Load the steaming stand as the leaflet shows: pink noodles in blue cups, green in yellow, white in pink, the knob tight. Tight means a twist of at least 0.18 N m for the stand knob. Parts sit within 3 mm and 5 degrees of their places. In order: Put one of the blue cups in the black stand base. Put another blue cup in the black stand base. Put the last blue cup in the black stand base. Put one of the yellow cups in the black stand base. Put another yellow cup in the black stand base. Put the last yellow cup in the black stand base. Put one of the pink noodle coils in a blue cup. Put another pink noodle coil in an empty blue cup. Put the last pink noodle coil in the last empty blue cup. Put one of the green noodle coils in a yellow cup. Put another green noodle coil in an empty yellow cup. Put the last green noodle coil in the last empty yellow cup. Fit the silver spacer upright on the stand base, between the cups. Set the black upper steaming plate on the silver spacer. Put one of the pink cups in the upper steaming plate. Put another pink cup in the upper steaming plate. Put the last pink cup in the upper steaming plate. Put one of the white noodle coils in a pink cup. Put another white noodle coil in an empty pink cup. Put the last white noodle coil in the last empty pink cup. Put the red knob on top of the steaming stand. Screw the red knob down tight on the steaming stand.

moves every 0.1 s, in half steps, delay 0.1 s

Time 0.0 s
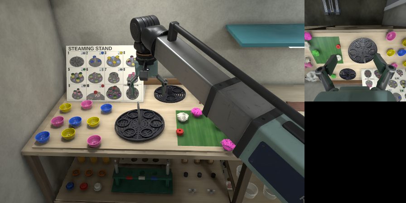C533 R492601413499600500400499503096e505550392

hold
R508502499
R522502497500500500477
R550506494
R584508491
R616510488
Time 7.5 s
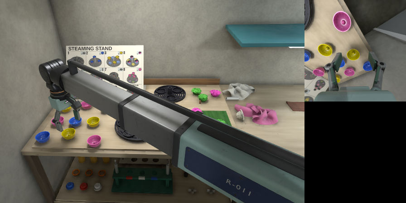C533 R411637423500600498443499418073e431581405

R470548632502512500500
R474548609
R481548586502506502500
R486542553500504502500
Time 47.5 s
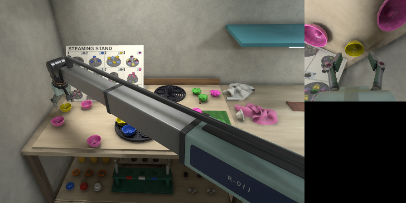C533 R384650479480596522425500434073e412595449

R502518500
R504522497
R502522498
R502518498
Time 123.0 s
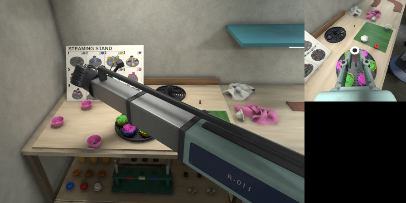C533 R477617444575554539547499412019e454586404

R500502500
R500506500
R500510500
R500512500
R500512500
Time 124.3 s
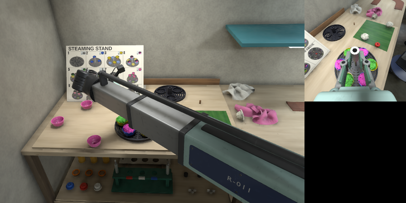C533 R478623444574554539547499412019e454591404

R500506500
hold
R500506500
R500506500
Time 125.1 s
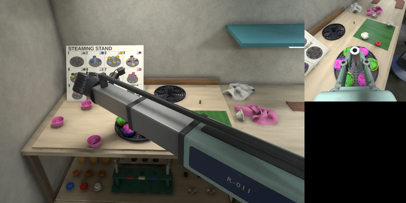C533 R478625444575554539547499412019e454593404

R500500500
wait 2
R500504500
R500514500
R500526500
R500538500
R500548500
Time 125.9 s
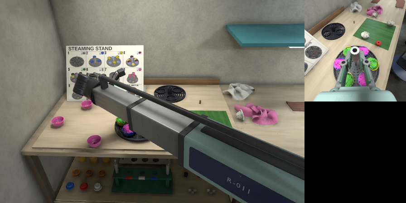C533 R478627444575554539547499412019e454595405

R500556500
R500558500
R500558500
R500556500
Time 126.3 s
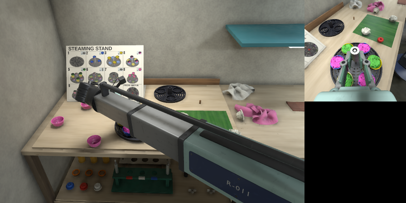C533 R478635444575554539547499412019e454602405

R500552500
R500548500
R500542500
R500532500
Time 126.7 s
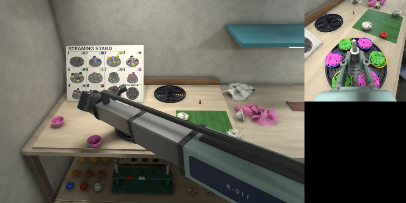C533 R478645444575554539547499412019e454610405

R500524498
R500516498
hold
R498504500
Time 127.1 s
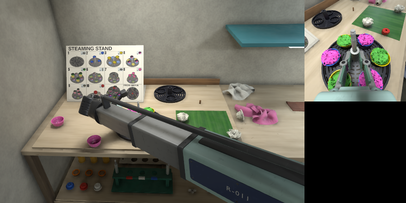C533 R478649444575554539547499412019e453614405

hold
hold
hold
R500500500500500500520
hold
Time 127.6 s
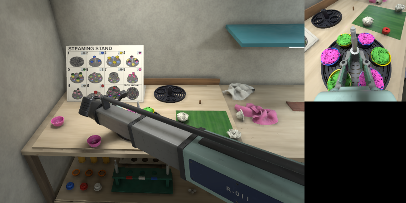C533 R477650444575554539547499412019e453615405

hold
hold
R500498500
R500488500
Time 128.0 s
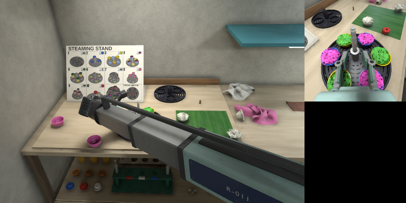C533 R477650444575554539547499412040e453615405

R500472502500500500530
R502442502
R506412499
R516382496499502504500
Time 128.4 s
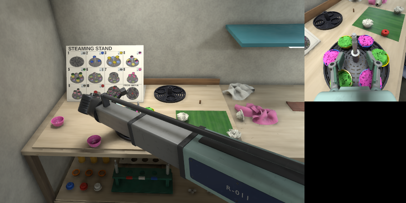C533 R477646444574554539547499412070e453611405

R525364494495506509500
R543376491491518522500
R559402491485528535500
R568444497481538547500
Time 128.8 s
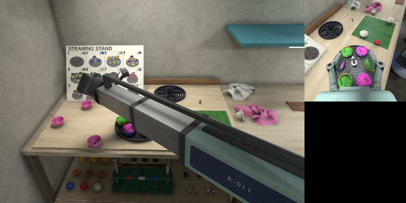C533 R481625443573559535544499410070e458591406

R568482506481544558500
R556522520484548565500
R540548534488550569500
R520566548492548568500
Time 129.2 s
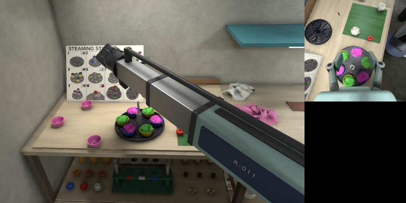C533 R492619444556582512521500402070e476575417

R501572559498546565500
R486574563501544561500
R477572562504540554500
R476568554505530544500
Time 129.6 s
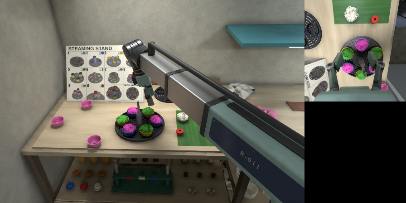C533 R494631453522597498494500400070e494577432

R480560544505522532500
R486550526505512519500
R492536513
hold
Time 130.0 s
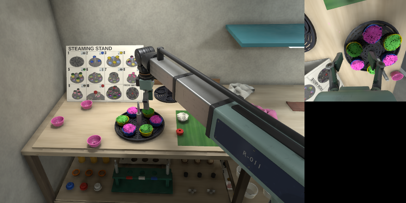C533 R490642461501600499479499402070e501585439

hold
R500502500
hold
hold
R500506500
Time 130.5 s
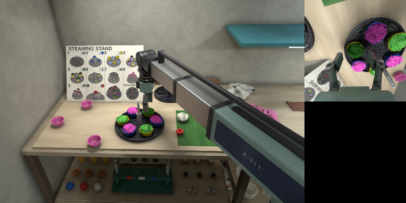C533 R490644461500600500478500402070e501587439

R500512498
R500520498
R500526498
R500530500
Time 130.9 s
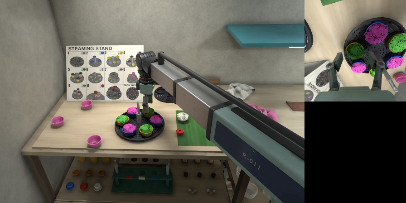C533 R490646461500600500478499402070e501589439

R500532500
R500530500
R498526500
R498518500
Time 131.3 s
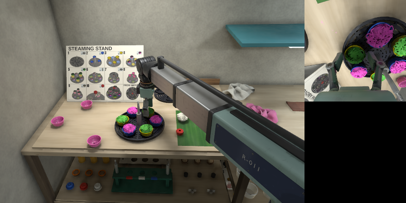C533 R490652461500600500478499402070e501593439

R498512500
hold
hold
hold
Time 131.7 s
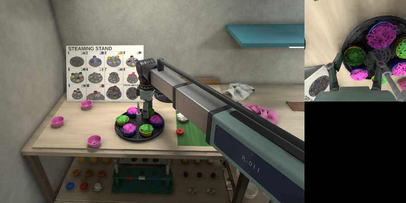C533 R490654461500600500478500402070e501596439

R500500500500500498479
hold
hold
hold
hold
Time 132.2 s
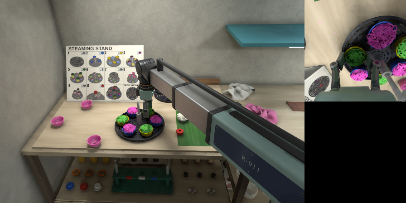C533 R490654461500600500478500402054e501596439

hold
hold
R502500500
R504498501
hold
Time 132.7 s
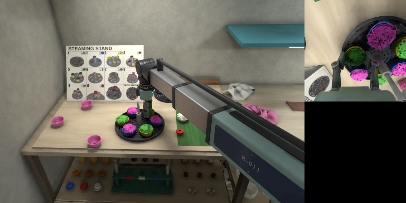C533 R490654461500600500478500402052e501595439

R504500501
hold
hold
hold
hold
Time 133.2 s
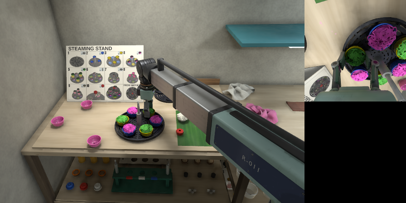C533 R490654461500600500478500402052e501595439

hold
hold
R498500500
R498500502
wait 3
R500500500500500500515
hold
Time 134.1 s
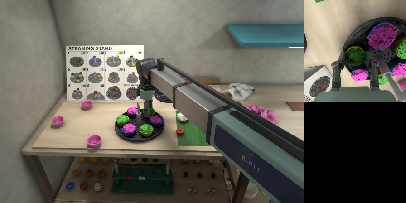C533 R490654462500600499478500402052e501595439

hold
hold
R500498500
R500488500
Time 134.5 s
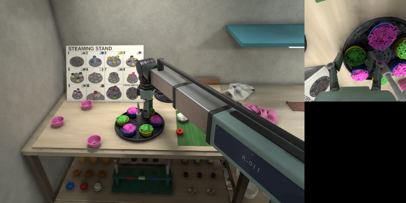C533 R490654462500600499478500402067e501595439

R500474500500500500479
R501446504
R506422511
R518408527
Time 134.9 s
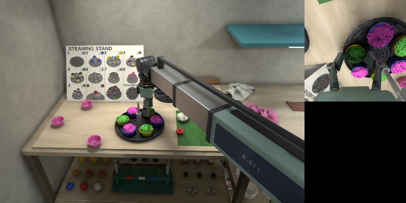C533 R490650462500600500478500402063e501592439

R532412548
R548430577
R561452604500502500500
R569478621
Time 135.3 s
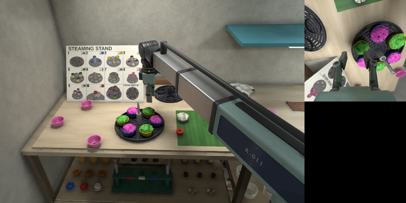C533 R495635469500600500478500402046e505579446

R573498628500502500500
R575514628500502500500
R574526626
R569534617500502500500
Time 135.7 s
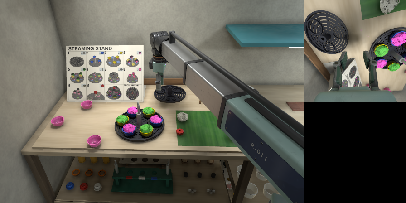C533 R506633490500600499477499403046e514577466

R561540606
R547544584
R536544563
R520538539
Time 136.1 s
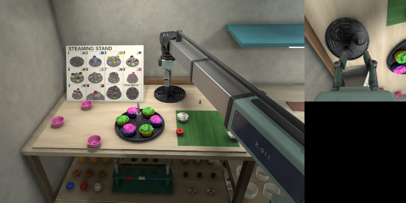C533 R517639508500600499476499403046e523583484

R511530521
R503520508
hold
R500502500
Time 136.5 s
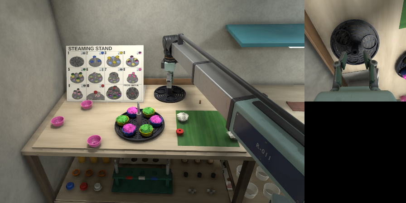C533 R520645513500600499476499403046e526588489

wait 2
R500504500
R500512500
R498520500
R498526502
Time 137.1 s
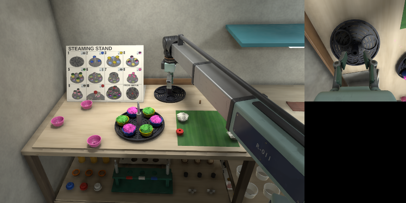C533 R520646513500600499476499403046e526589489

R498528502
R500528502
R500526500
R500522500
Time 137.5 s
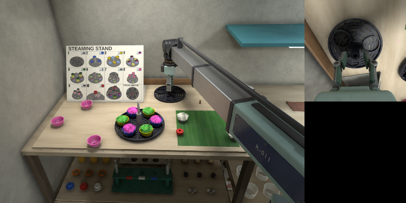C533 R519650514500600499476499403046e525593490

R500518498
R500512500
hold
R500502500
